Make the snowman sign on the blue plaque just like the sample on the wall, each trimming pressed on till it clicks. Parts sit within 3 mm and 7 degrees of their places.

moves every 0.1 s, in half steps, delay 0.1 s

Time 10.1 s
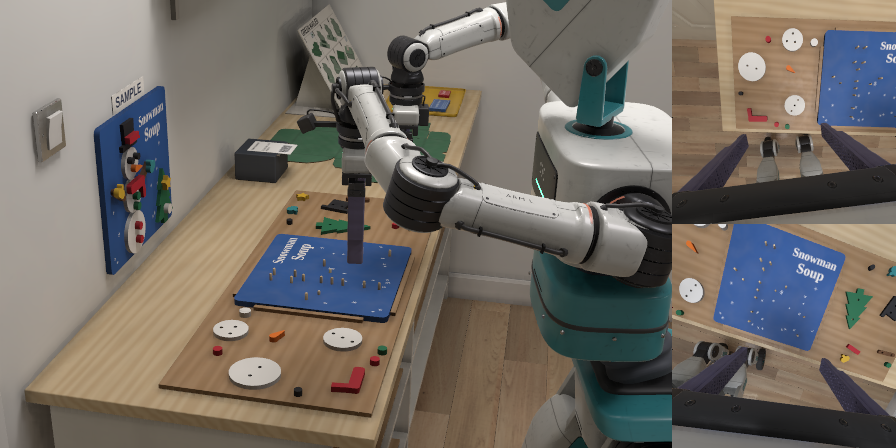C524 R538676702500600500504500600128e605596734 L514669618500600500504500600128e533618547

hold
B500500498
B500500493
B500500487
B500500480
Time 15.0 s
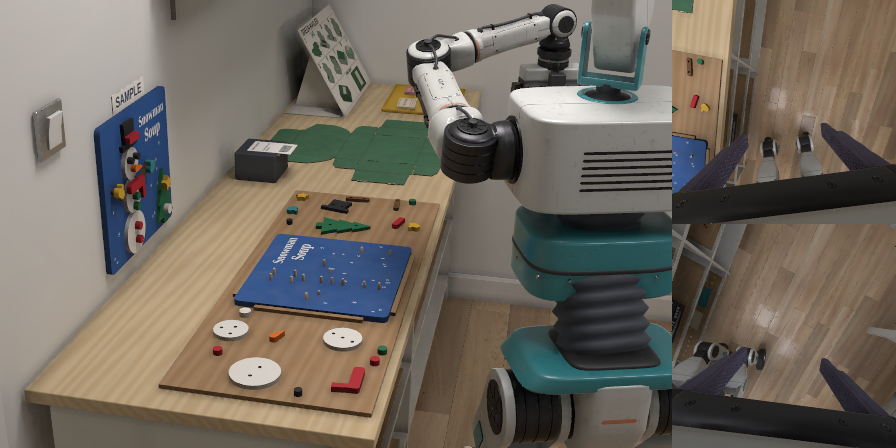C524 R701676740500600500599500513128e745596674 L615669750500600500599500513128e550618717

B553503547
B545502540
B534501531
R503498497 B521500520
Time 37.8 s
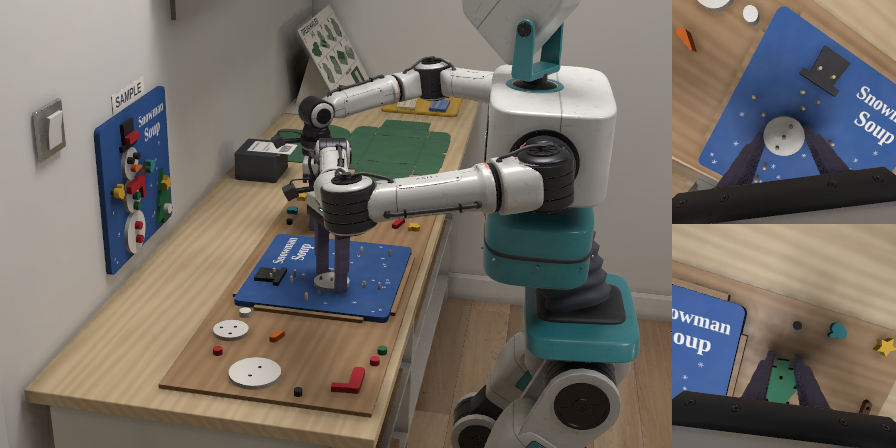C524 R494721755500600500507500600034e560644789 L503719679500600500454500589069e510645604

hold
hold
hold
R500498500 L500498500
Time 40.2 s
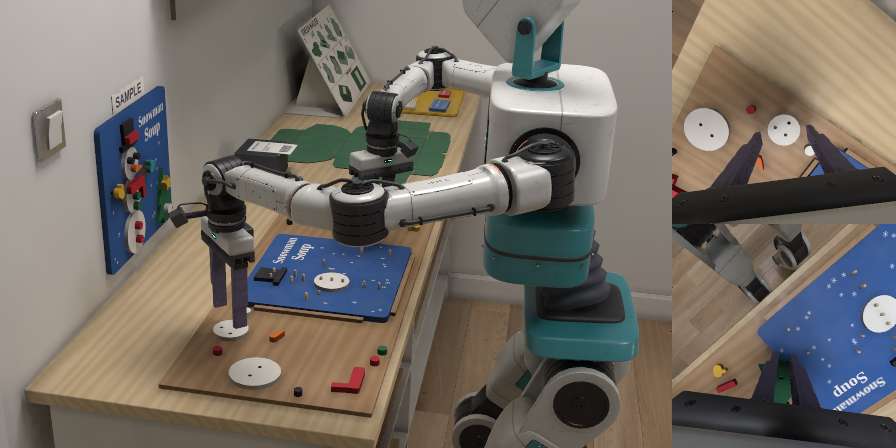C524 R530709721500600500417500444019e560638790 L458713635500600500451500587078e514642586

R544498456500420500500
R542502460500426500500
R530508471499446499500
R516514482499466499500
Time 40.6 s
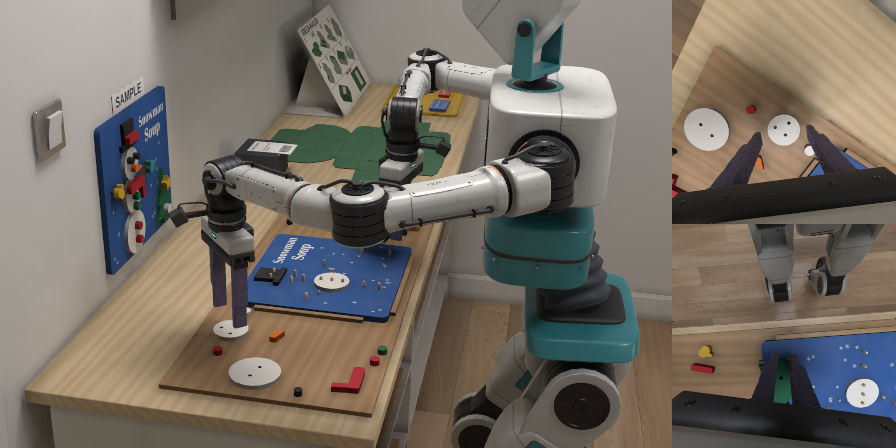C524 R539708712500600500463500407019e555639785 L458713635500600500451500587078e514642585

R508518491
R504516498500496500500
R500508500
hold
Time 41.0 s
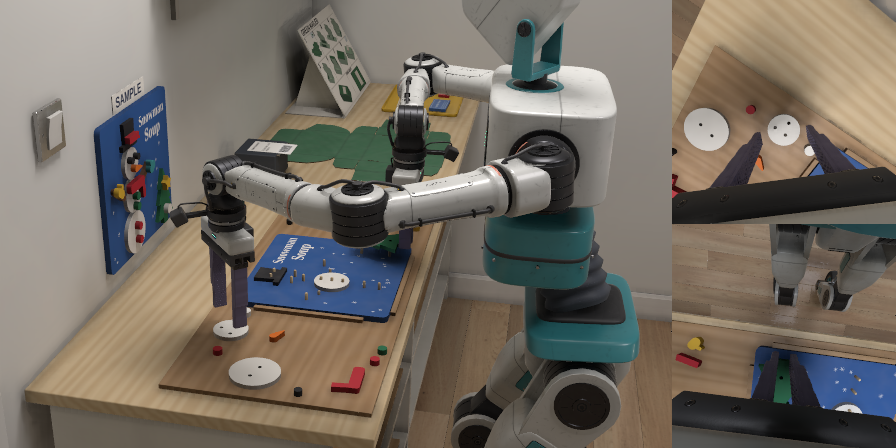C524 R542712710500600500478500402019e554641784 L458713635500600500451500587078e514642585

R500500500
hold
L500502500
R500506500 L501518499
R500512500500498500500 L501534499
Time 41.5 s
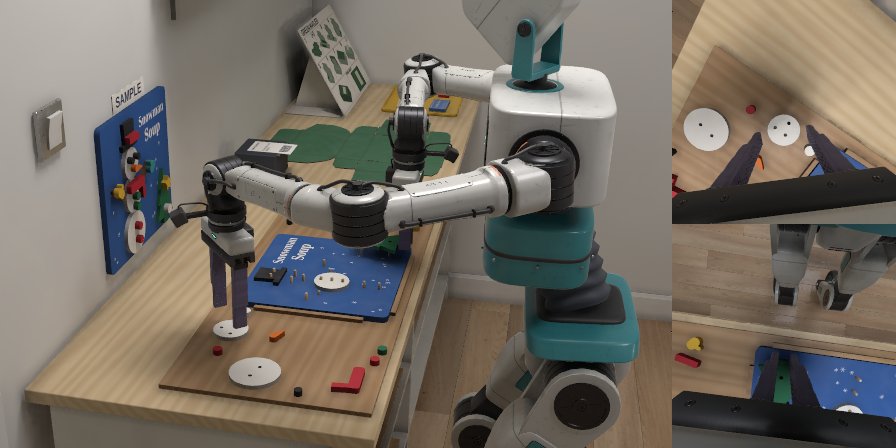C524 R542712710500600500478500402019e554641784 L458714636500600500451500587078e514642585

R500512500 L500534500
R500510500 L499526501
R500510500 L500518500
R500510500 L500512500
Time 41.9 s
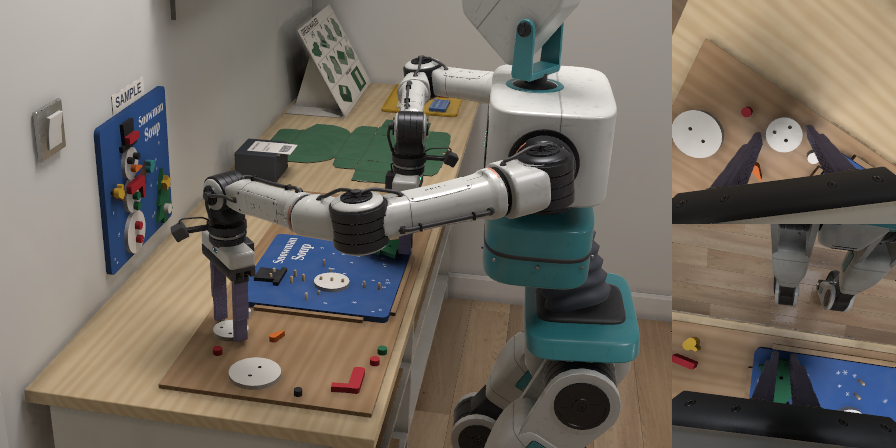C524 R542715710500600500479500402019e554642784 L458720635500600500451500587078e514645586

R500506500
hold
hold
R500508500
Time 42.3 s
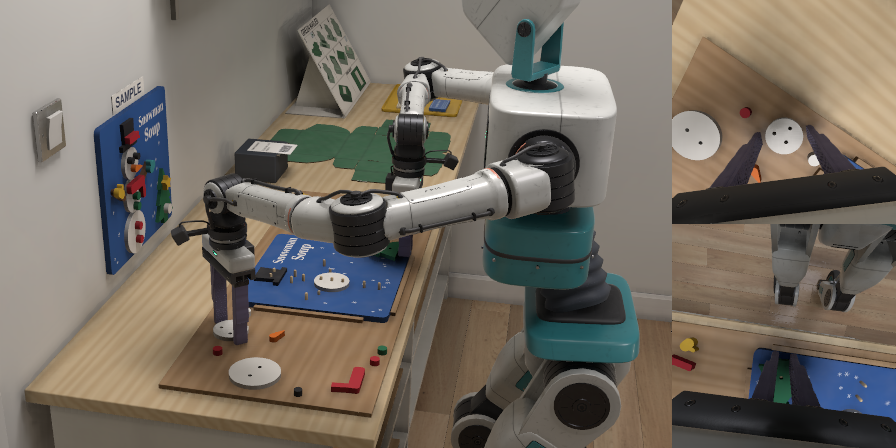C524 R542716710500600500479500402019e554643784 L458721635500600500451500587078e514646586

R500516500
R500514500
R500510500500500500514 L500500500500500500460
R500504500500500500505 L500500500500500500460
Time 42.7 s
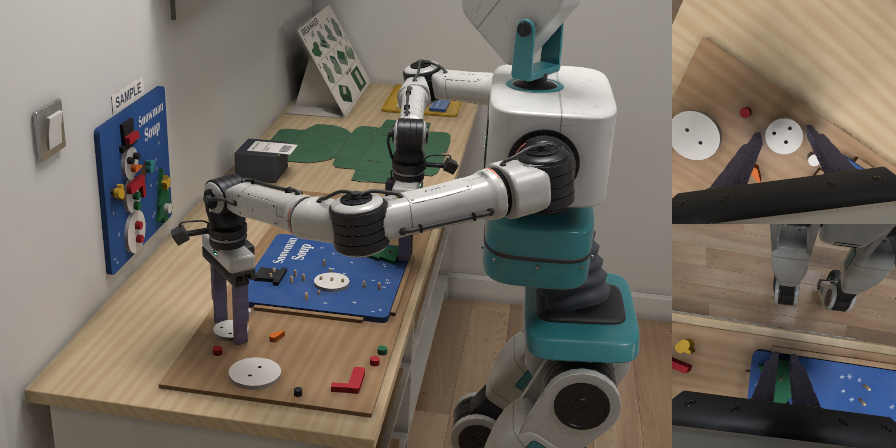C524 R542718710500600500479500402019e554645784 L458721635500600500451500587078e514646586

L500500500500500500460
R499502501
hold
L500500500500500500490
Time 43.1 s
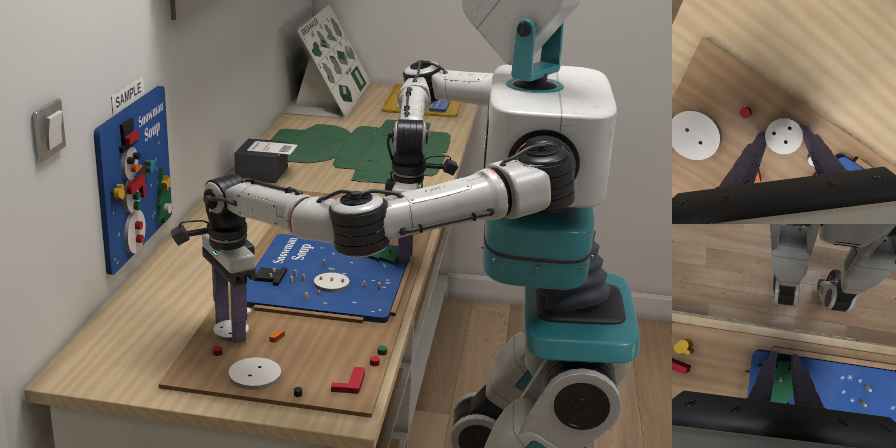C524 R542719710500600500479500402024e554645784 L458721635500600500451500587063e514646586

R500496500 L500498500500500500490e500490497
R500478500e499484501 L500486500500500500490
R500460503500502500500e500472503 L500468503
R501454517500510500500e513466515 L509452514501506499500
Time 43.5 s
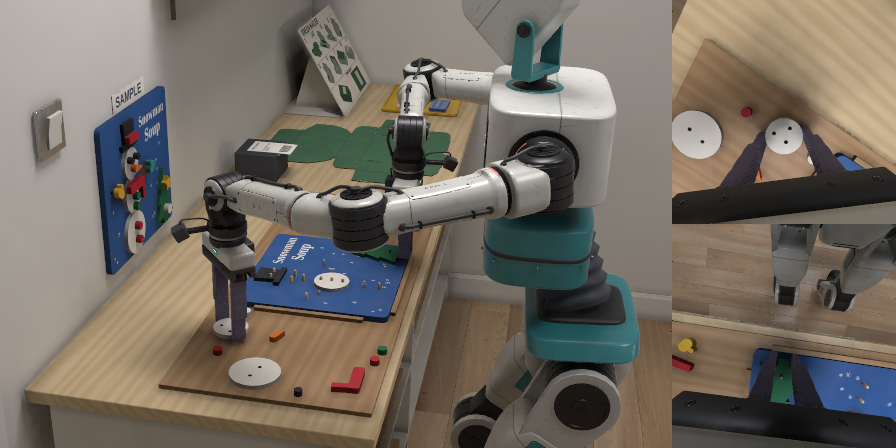C524 R542717710500600500479500402024e554644784 L458720635500600500451500587063e514644586

R501458537500522500500e534476531 L518448528500516500500
R501472575500540500500e571484555 L535454554500530500500
R503492606500558500500 L550470579500544500500
R503500623500568500500 L560486591499550499500
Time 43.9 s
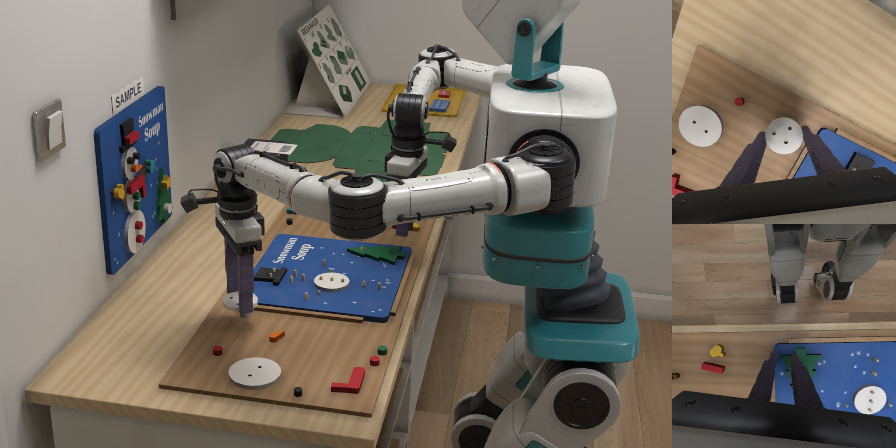C524 R542708722500600500457500410024e563638791 L463709644500600500466500594063e513639587

R504500629501572499500 L560494594500552500500
R504500629501572499500 L560500594501552499500
R504502629501572499500 L559502593501552499500
R504502629503572500500 L559502593500552500500
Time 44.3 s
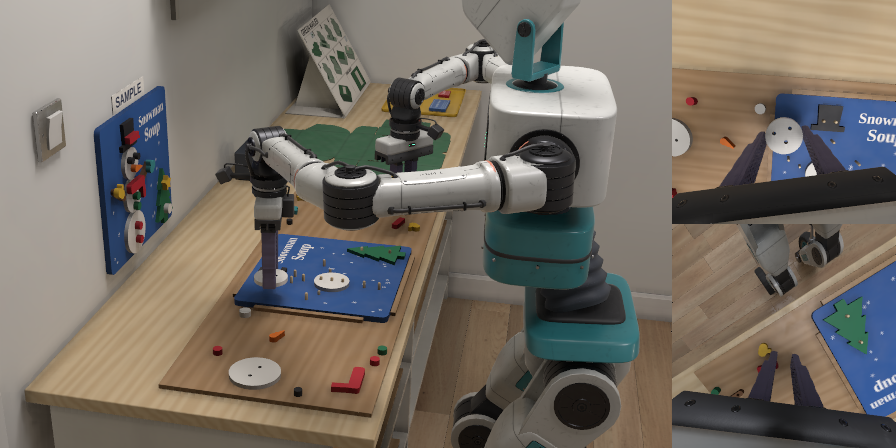C524 R542708750500600499417500445024e591638804 L476708665500600500505500600063e511639597

R502500627503570500500 L554502586500548500500e497498562
R501502626503568500500 L542506563501536499500e499498545
R502508616501564501500 L524514539501522499500
R502520586501548501500 L511518518
